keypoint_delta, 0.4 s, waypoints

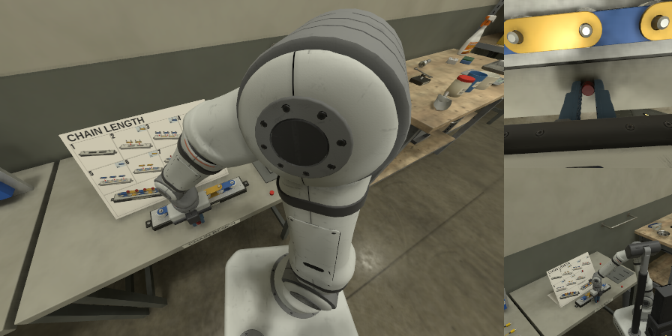R -181 557 237, 0 100 0, 89 0 45, 16. Base. Camera 1433, 0 77 64, 100 0 0

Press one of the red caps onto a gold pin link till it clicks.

R494449503505500505493500499
